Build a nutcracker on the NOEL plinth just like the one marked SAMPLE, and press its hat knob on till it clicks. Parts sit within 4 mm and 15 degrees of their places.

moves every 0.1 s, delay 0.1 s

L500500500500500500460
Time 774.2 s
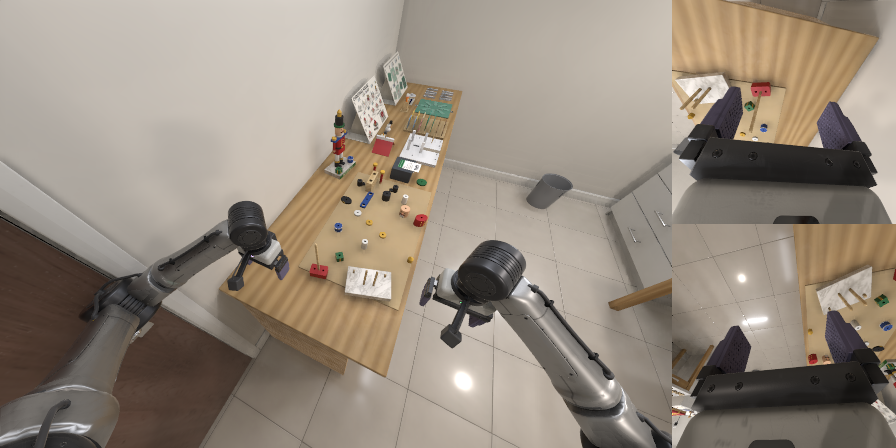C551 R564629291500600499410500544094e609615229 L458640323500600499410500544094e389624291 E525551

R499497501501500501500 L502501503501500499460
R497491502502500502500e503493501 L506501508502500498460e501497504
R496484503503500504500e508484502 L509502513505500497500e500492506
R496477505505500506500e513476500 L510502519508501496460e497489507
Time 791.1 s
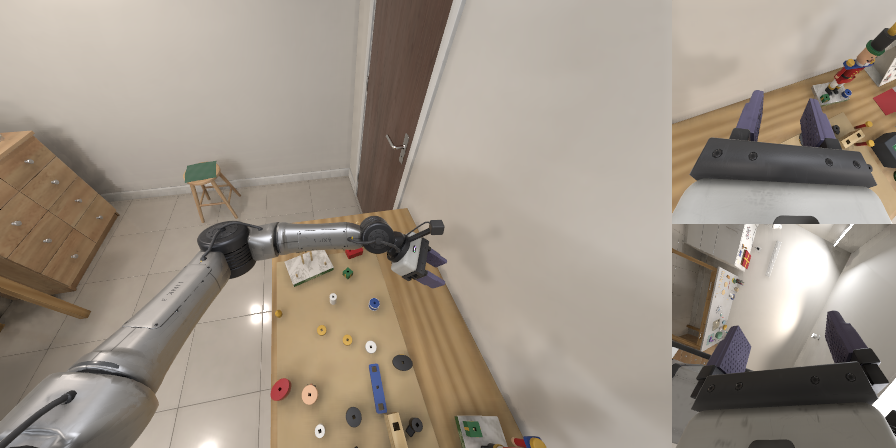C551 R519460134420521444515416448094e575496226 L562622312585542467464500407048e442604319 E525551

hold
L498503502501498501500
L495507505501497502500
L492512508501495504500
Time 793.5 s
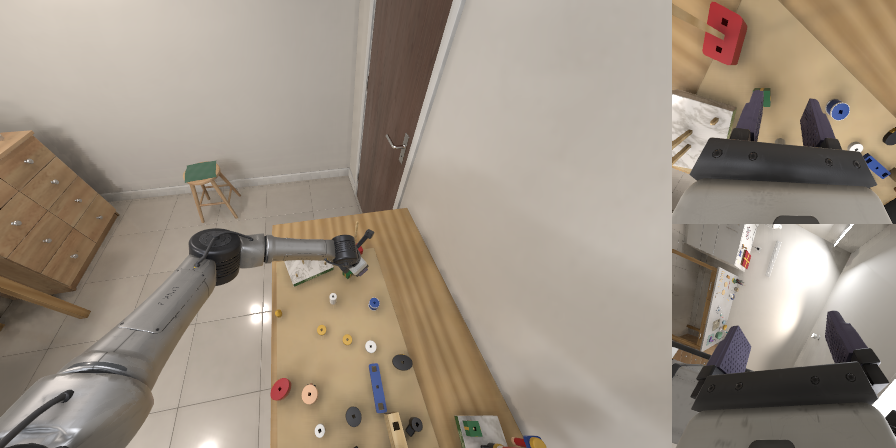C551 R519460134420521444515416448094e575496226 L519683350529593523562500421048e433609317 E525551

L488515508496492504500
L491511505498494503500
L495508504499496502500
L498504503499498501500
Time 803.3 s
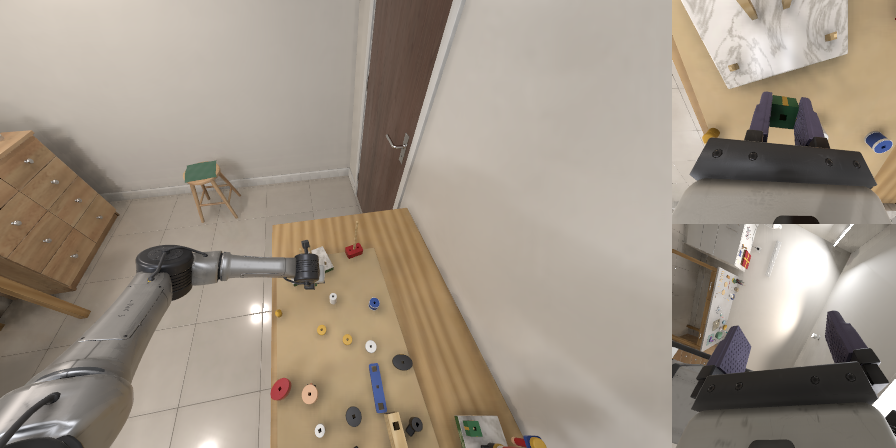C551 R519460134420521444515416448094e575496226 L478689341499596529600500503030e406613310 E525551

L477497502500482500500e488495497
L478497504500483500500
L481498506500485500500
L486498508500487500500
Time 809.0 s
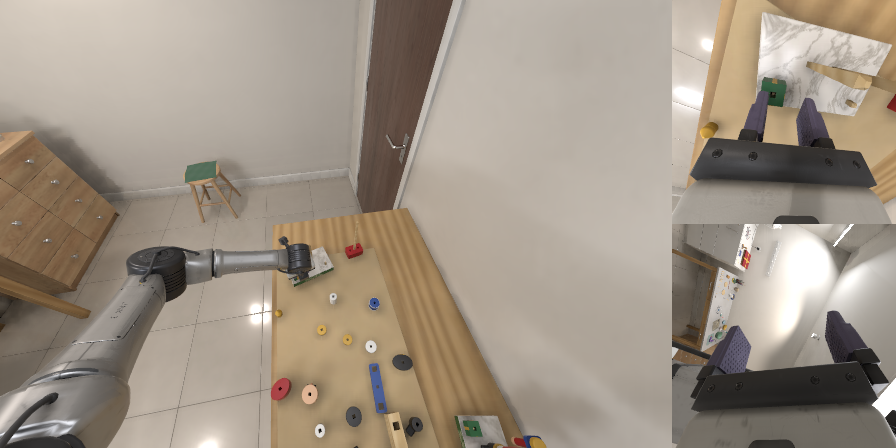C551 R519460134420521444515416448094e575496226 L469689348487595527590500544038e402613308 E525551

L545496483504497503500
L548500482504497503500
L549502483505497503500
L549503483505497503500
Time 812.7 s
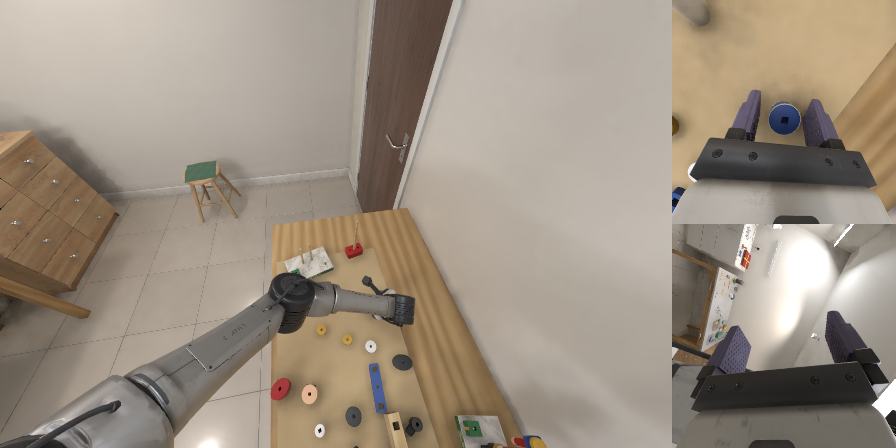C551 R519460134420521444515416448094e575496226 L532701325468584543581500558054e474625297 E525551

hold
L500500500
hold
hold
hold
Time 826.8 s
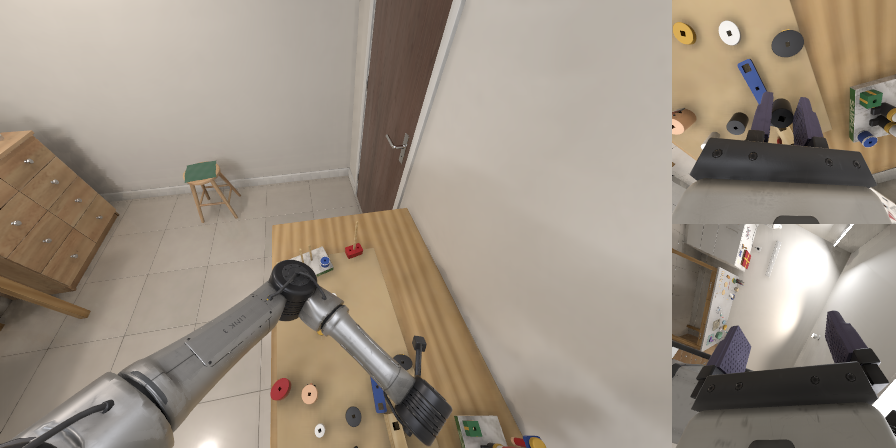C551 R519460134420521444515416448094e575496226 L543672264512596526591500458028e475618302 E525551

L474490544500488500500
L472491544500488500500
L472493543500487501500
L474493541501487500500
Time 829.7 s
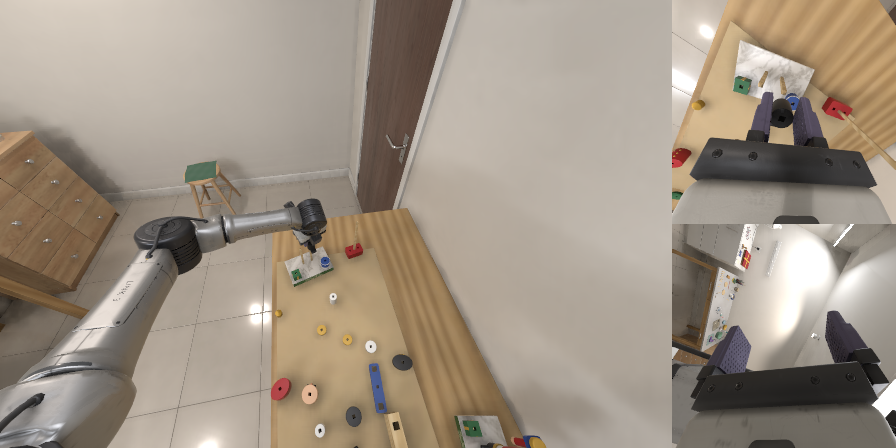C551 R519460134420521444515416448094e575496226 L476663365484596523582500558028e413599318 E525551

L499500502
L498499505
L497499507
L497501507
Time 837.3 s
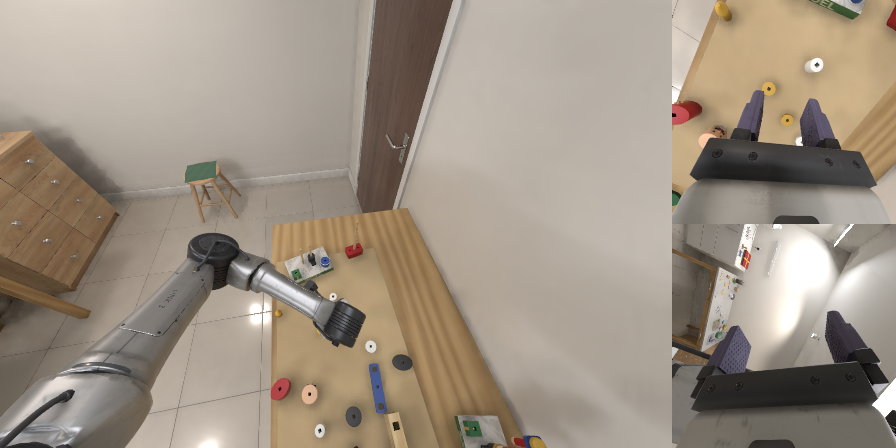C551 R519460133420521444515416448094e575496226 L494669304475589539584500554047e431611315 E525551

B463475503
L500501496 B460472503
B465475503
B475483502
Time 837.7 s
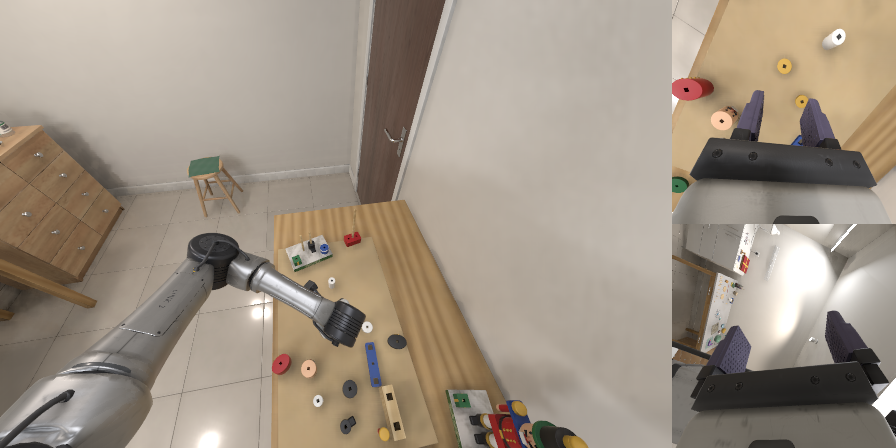C551 R524456127420521443515416448094e579492220 L498666297475589538584500555047e434607309 E525551

B488493501
hold
hold
hold
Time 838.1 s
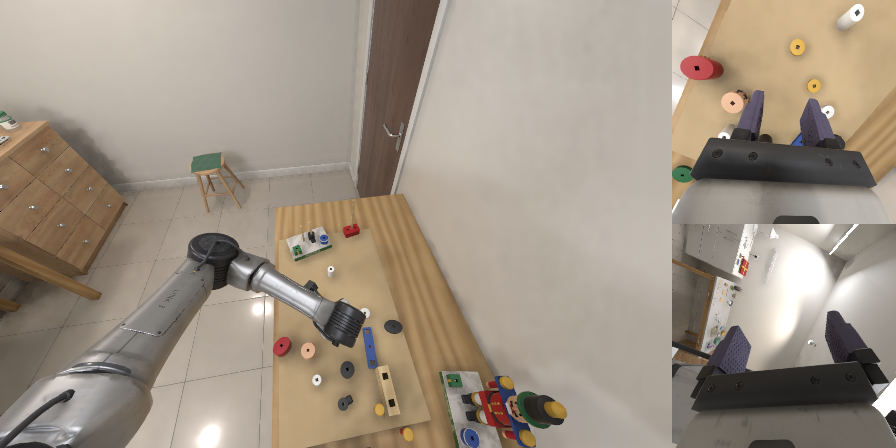C551 R517461133420521444514416448094e574497225 L493671303475589539584500554047e430613315 E525551

hold
hold
hold
L501502495499500499500
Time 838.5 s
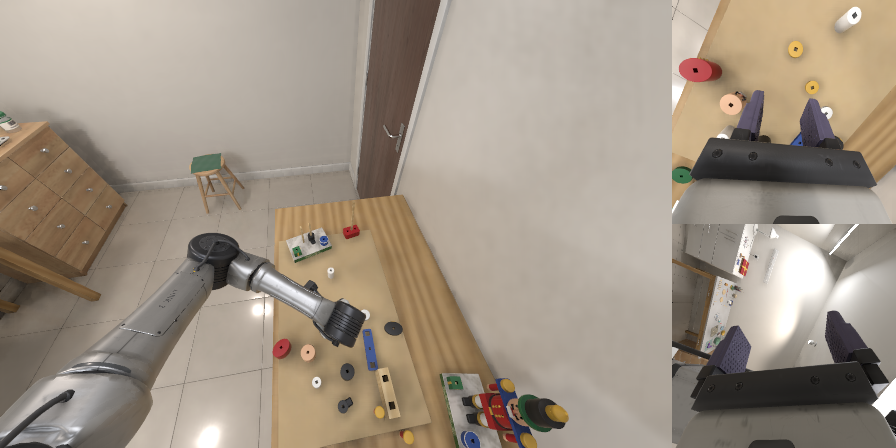C551 R518461133420521444515416448094e574497225 L493671303475589539584500554047e430613315 E525551

L502505488497500499500
L503509479496501498500
L504511472494501496500
L507513463492501495500
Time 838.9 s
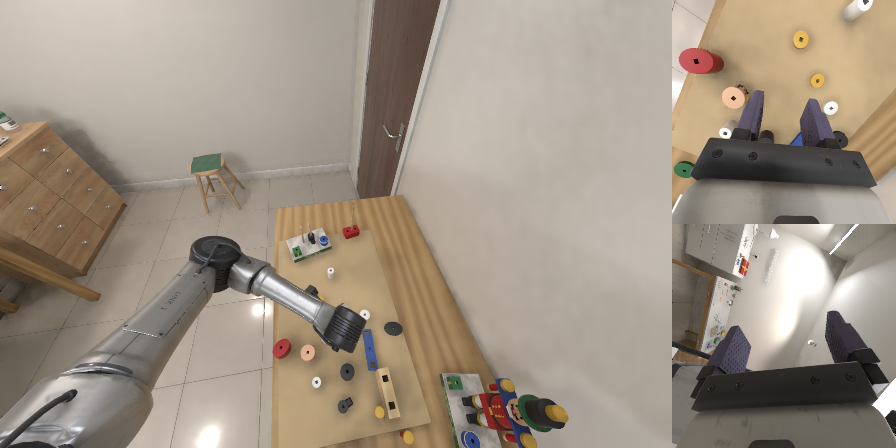C551 R518461133420521444514416448094e574497225 L494673298477590536585501553047e430615314 E525551

L509515457491501494500
L510518452490501494500
L508518450489501494500e507522485
L507517453490501494500e505520486
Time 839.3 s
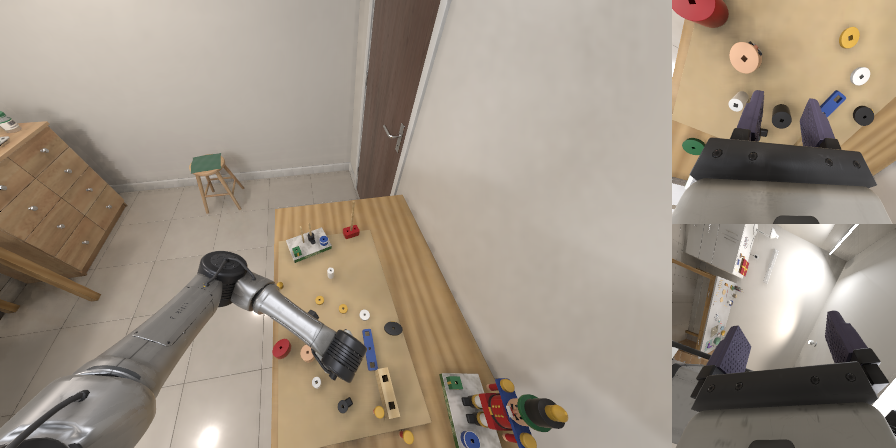C551 R517461133420521444514416448094e573497225 L497679280485596524585500552047e432624308 E525551

L507515458491501494500e504520485
L506513464492500495500e503517486
L505510470493500496500e503514488
L504507479495501497500e502510492
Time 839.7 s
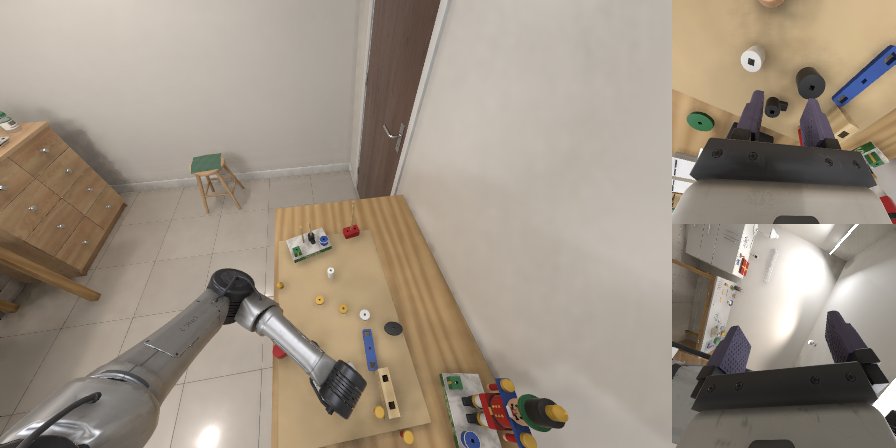C551 R517461133420521444515416448094e574497225 L500685263493599512586500551047e435633302 E525551

L502505487497501498500
L501503493
L501502497
hold
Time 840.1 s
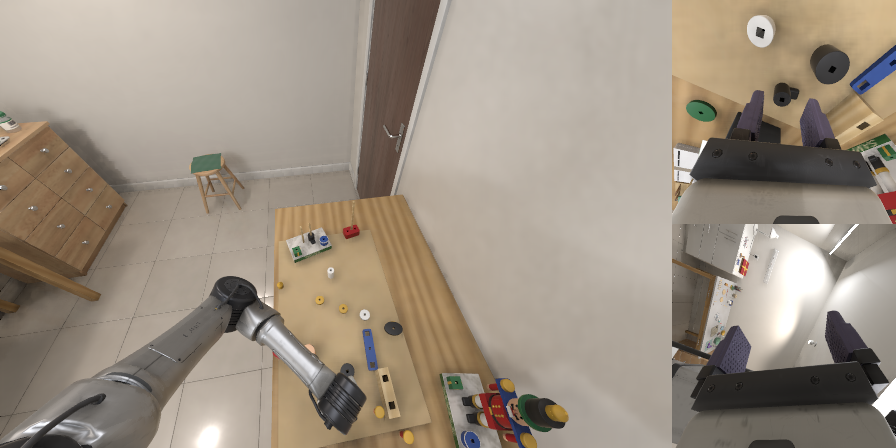C551 R517461133420521444515416448094e574497225 L501688254497600505586500550047e435636299 E525551

hold
hold
L501505499
L502511498
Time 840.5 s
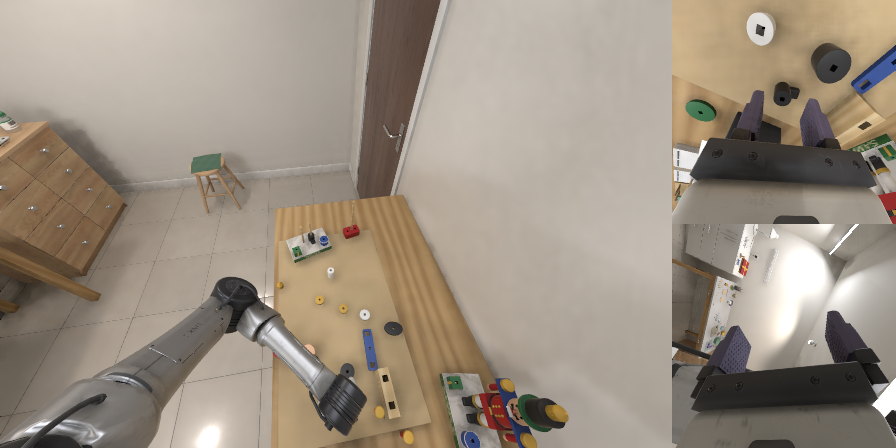C551 R517461133420521444514416448094e574497225 L502689254497600505586500550047e436636299 E525551

L503517498
L503521499
L501521500
L499518500
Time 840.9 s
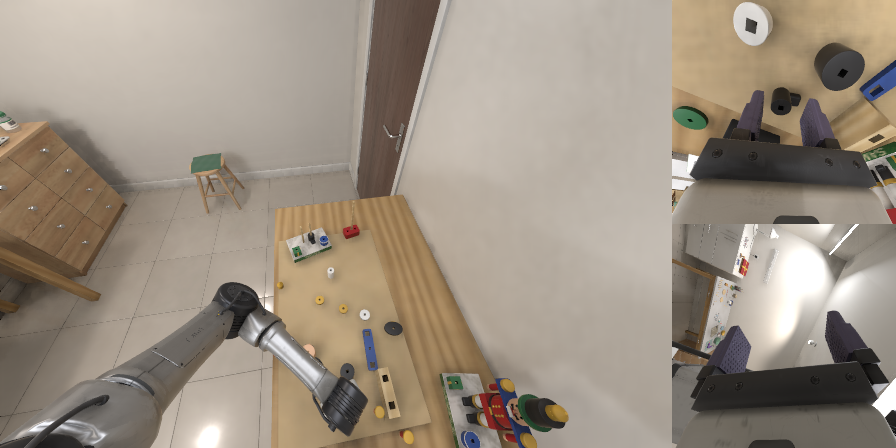C551 R517461133420521444514416448094e573497225 L503695253497600505586500550047e436639296 E525551

L499512500
L499506499
L500502499
L500501500
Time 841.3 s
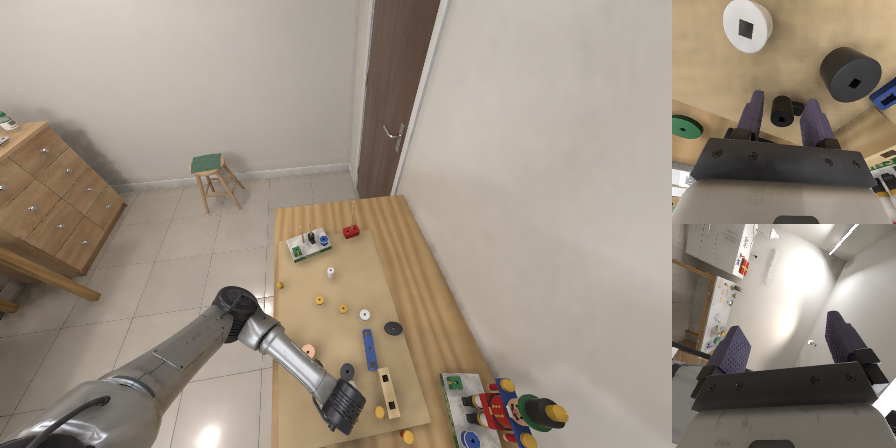C551 R517461133420521444514416448094e573497225 L502701253497600505586500550047e435641295 E525551

L500500500500500500476
L500500500
hold
hold
hold
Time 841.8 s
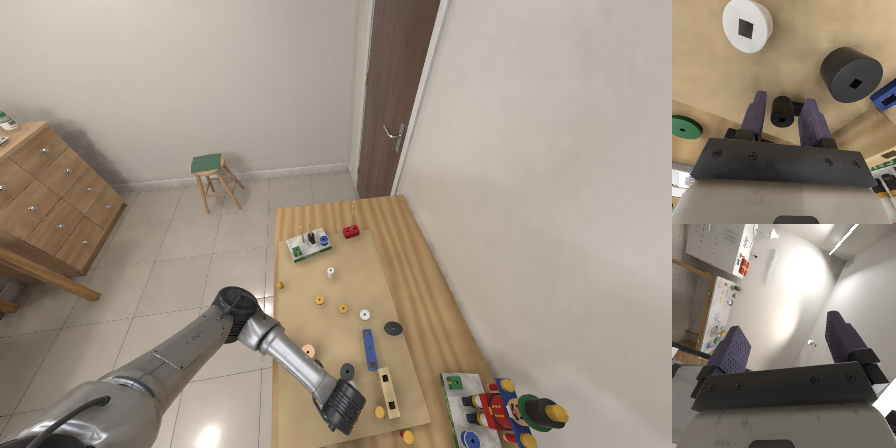C551 R517461133420521444514416448094e574497225 L503701253497600505586500550037e435641295 E525551

hold
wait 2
L500499500
L500494501e501496504
L500488502e501493507
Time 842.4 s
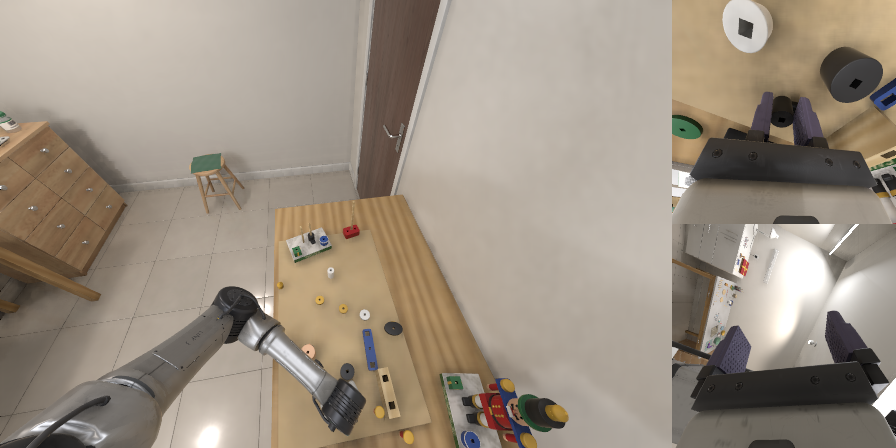C551 R517461133420521444514416448094e574497225 L503701253497600505586500550028e435641295 E525551

L499481505500502500500
L498476508500504500500
L497479510499505500500
L497485511500505500500
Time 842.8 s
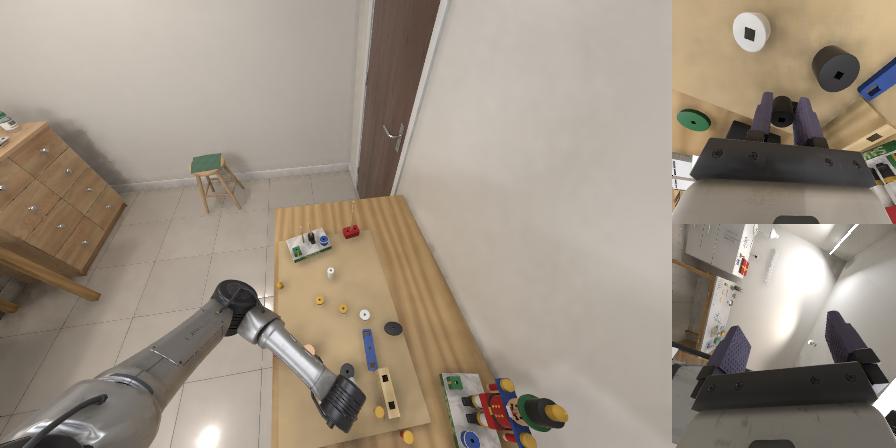C551 R517461133420521444515416448094e574497225 L502694255497600505588500548028e435637298 E525551

L498492507500503500500
hold
hold
hold
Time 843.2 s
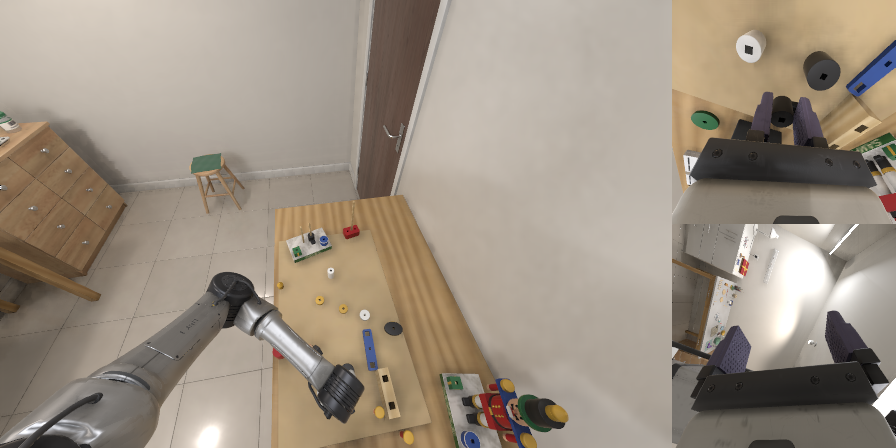C551 R517461133420521444515416448094e574497225 L501689258497600505590500544028e434634301 E525551

L497494508500504500500
L494488517500507500500
L492486528500510500500
L490486536500513500500e483472520
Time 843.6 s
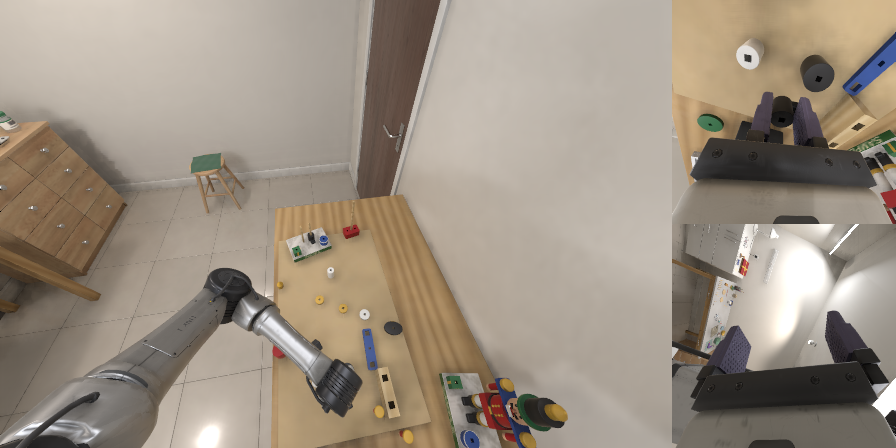C551 R517461133420521444514416448094e574497225 L500687261498600505592500539028e432631304 E525551

L489486543500515500500e479467521
L487486547500516500500e476466518
L486488549500516500500
L486490550500516500500
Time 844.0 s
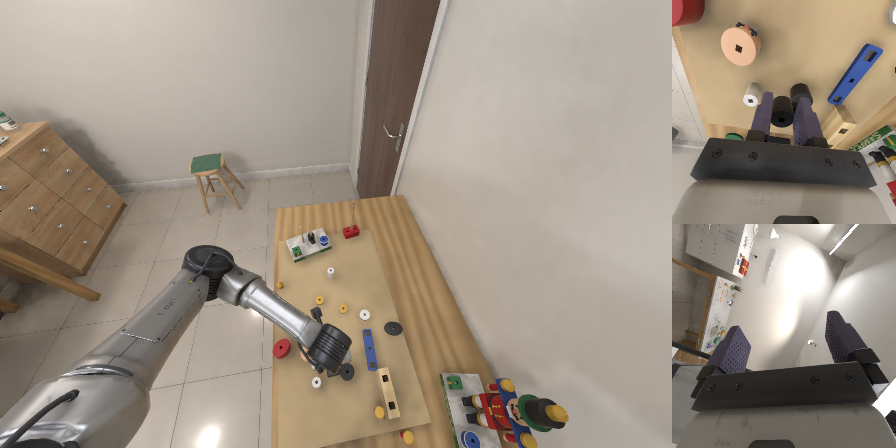C551 R517461133420521444514416448094e573497225 L495680279499600506598500517028e423617312 E525551

L487489549500517500500
L488487548500517500500
L487487549501517500500
L487488550501517500500e483475504
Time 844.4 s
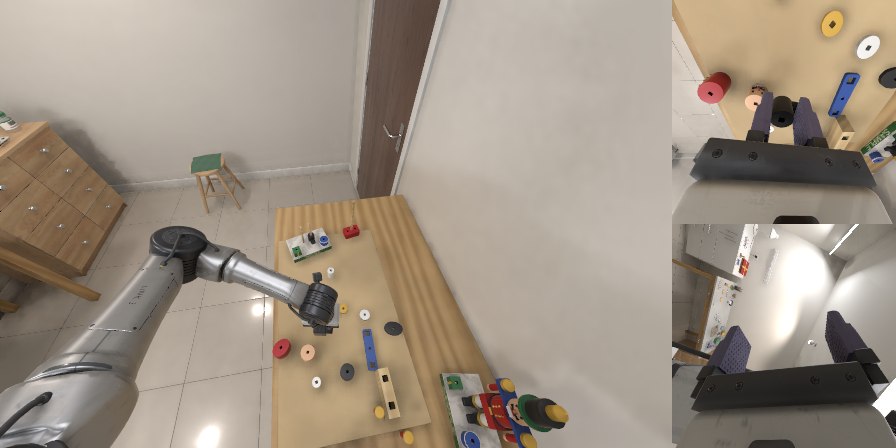C551 R517461133420521444514416448094e573497225 L490676298500600505600500495028e412605316 E525551

L486490550500516500500e486477503
L486491550500516500500
L485491549500517500500
L485489549501517500500
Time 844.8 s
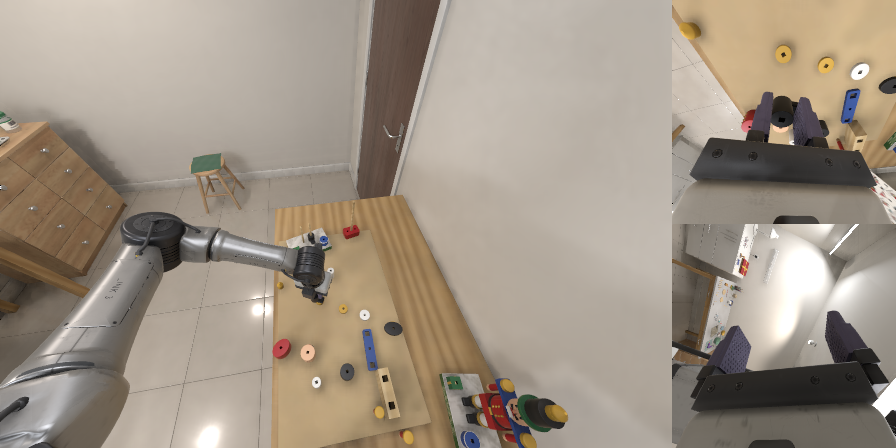C551 R517461133420521444514416448094e574497225 L483671323502600505595500468028e406596317 E525551

L486489549501517500500
L486489549500517500500
L486490547500517500500
L487490545501516500500
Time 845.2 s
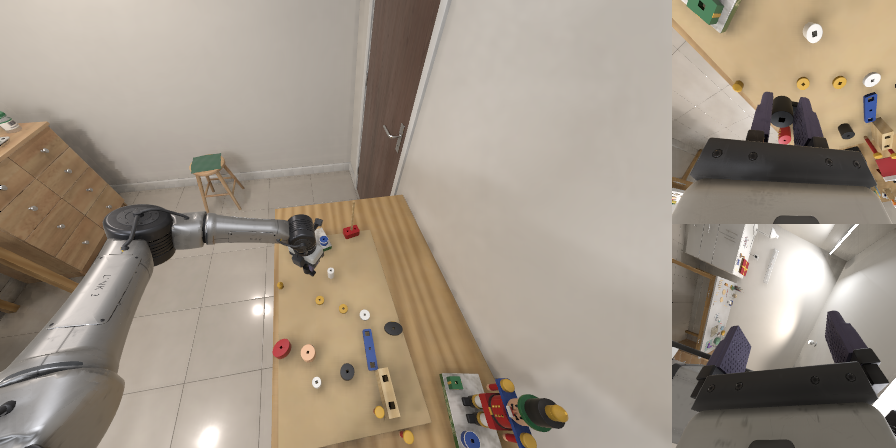C551 R518461133420521444514416448094e574497225 L476667345503600504583500444028e403591317 E525551

L487491545501517500500
L487492547500517500500
L487493548500517500500
L488494547501516500500
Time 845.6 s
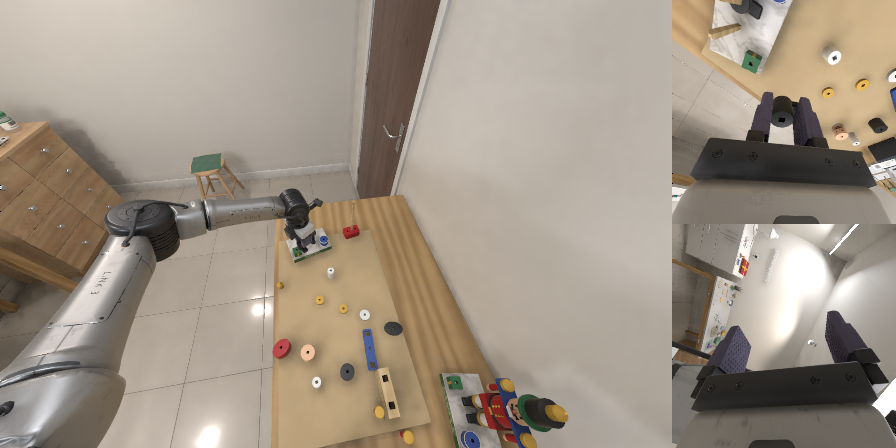C551 R517461133420521444514416448094e574497225 L470663365505600504567500425028e406589319 E525551

L490499542501515500500
L492504534501513501500
L494509522501510501500
L497511512500507500500
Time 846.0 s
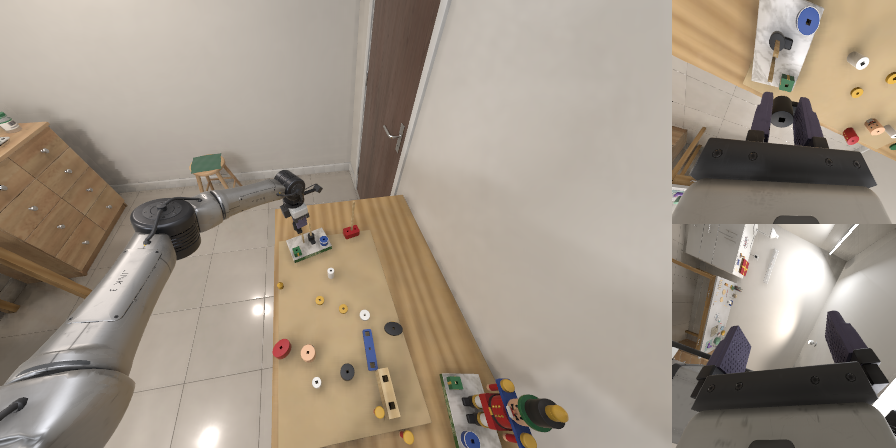C551 R518461133420521444514416448094e574497225 L465662384505600503548500412028e416591321 E525551

L498510504500504500500
L500506502
L499502501
L500500500500501500500
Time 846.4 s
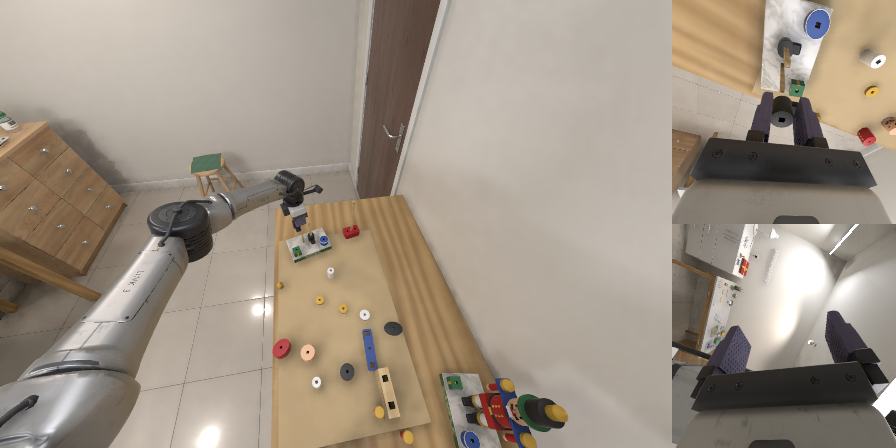C551 R517461133420521444514416448094e574497225 L464666387505600503542500409028e421594321 E525551

hold
hold
hold
L502500501
L503499502500499500500
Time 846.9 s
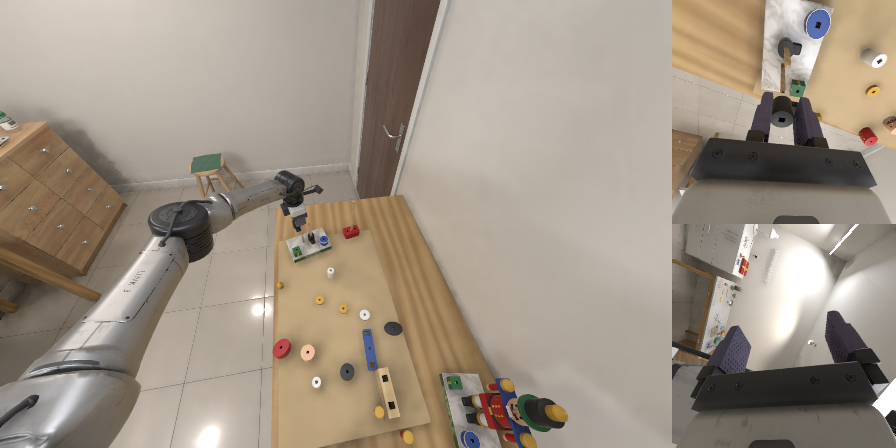C551 R517461133420521444514416448094e574497225 L464666387505600502541500409028e421594321 E525551

L505499502
L506500502500499500500
L505501503
L503501503
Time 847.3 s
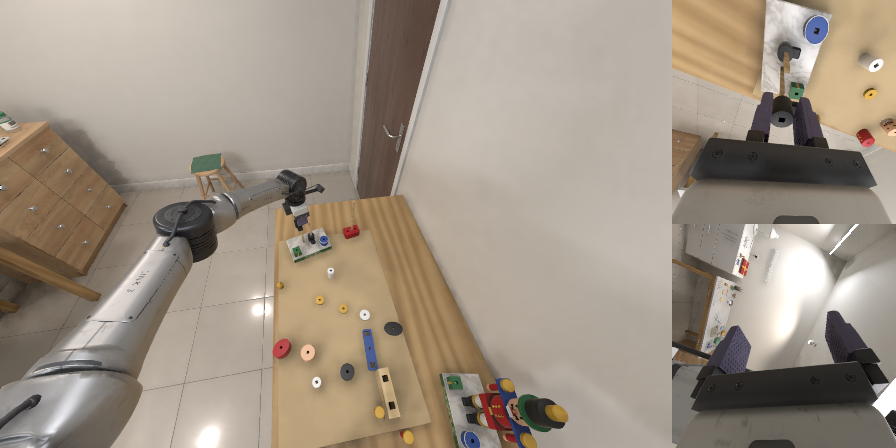C551 R517461133420521444515416448094e574497225 L466665388505600502542500409028e423594321 E525551

hold
L501501500
L501503500
L501505500
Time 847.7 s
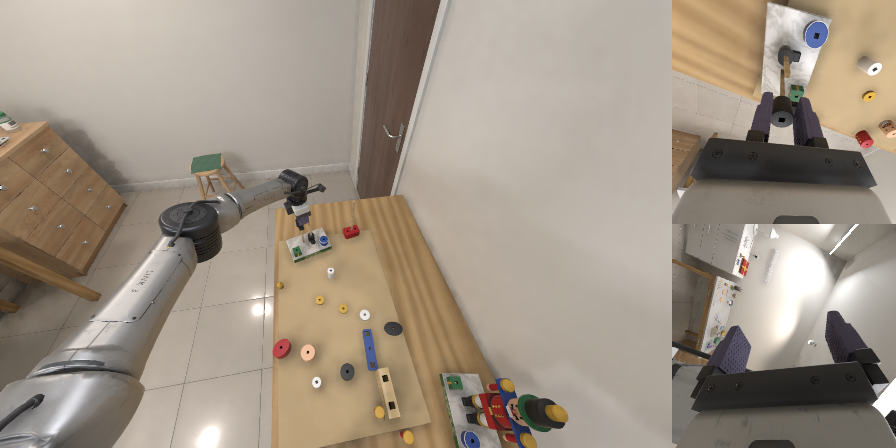C551 R517461133420521444515416448094e574497225 L467666389505600502543500410028e425594321 E525551

L500506499
L500506499
L500504500
hold
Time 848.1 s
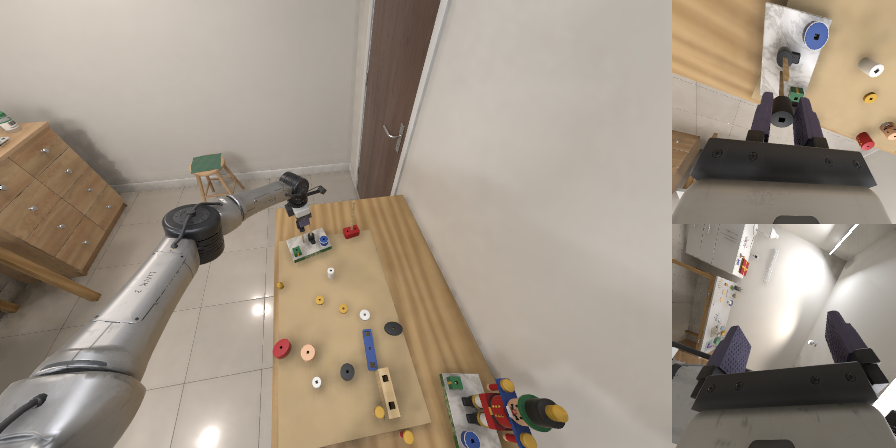C551 R517461133420521444515416448094e574497225 L467668388505600502543500410028e426596321 E525551

hold
hold
L500504500500499500508
L499508500
L499509499502500496500
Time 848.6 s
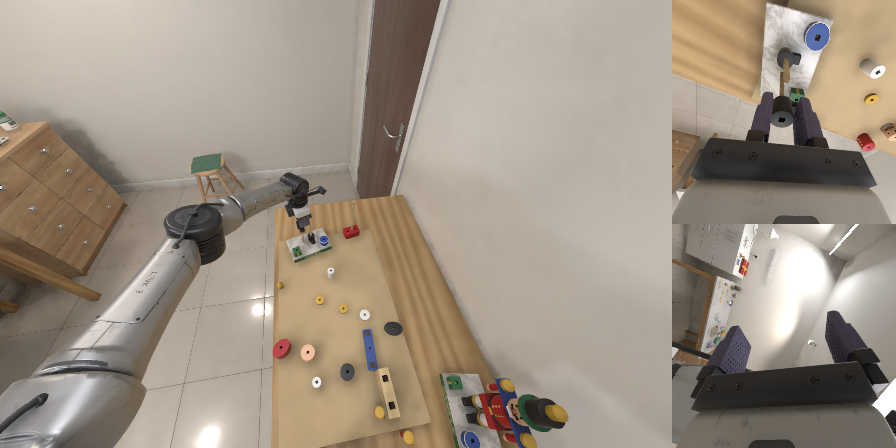C551 R517461133420521444515416448094e574497225 L467669389505600503543500410028e427596321 E525551

L499508499504500491500
L499508499506500487500
L500507499507500485500
L500507499507500484500
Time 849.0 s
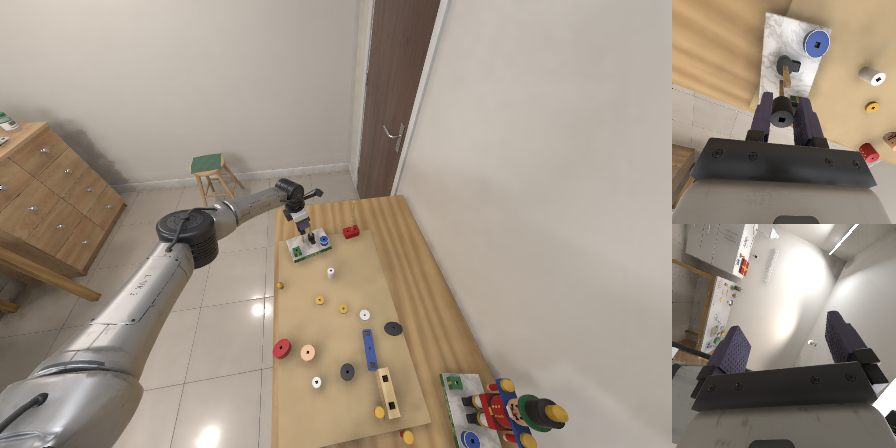C551 R518461133420521444514416448094e574497225 L467673389517598508543500410028e420599319 E525551

L500508499507500484500
L500508499508500484500
L499508499508500484500
L499508499508500484500
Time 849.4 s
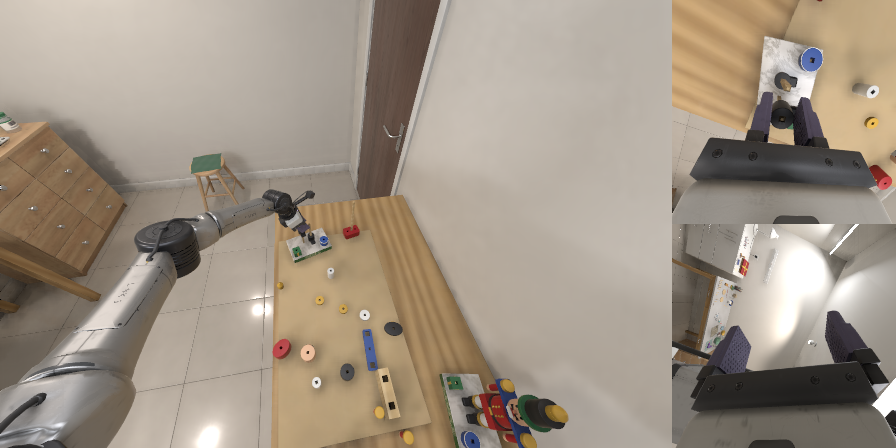C551 R517461133420521444514416448094e574497225 L468676389539590519543500410028e409603316 E525551

L498508499507500485500
L498507499507500484500
L498507499507500485500
L499508499507500487500
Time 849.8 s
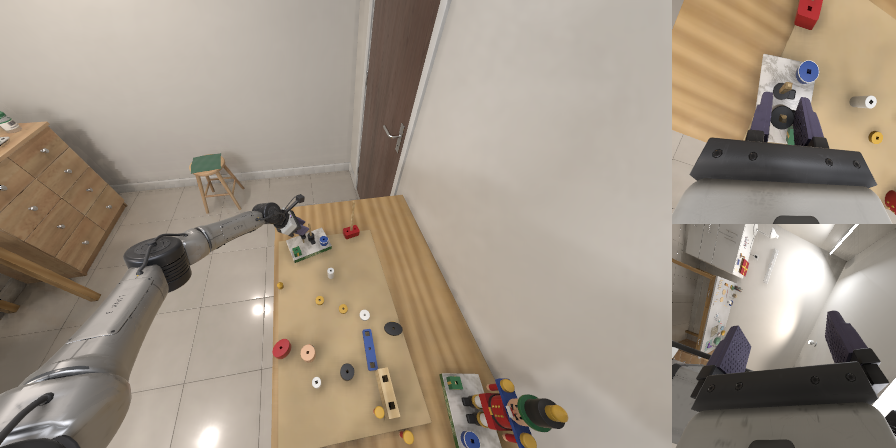C551 R517461133420521444514416448094e574497225 L467679389560575528543500410028e403611310 E525551

L499509500505500490500
L499510500503500494500
L500512500
L500516500
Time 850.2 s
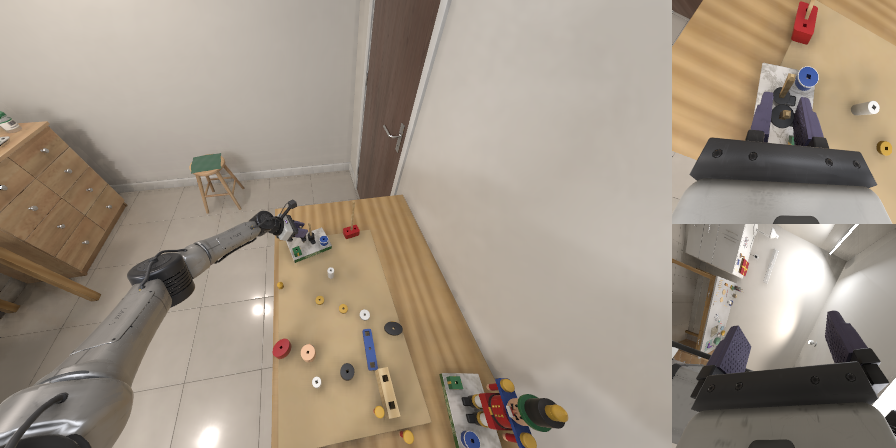C551 R517461133420521444514416448094e574497225 L467682389570563534543500410028e403619306 E525551

L500519499
L499517499
L500512500
L500508500
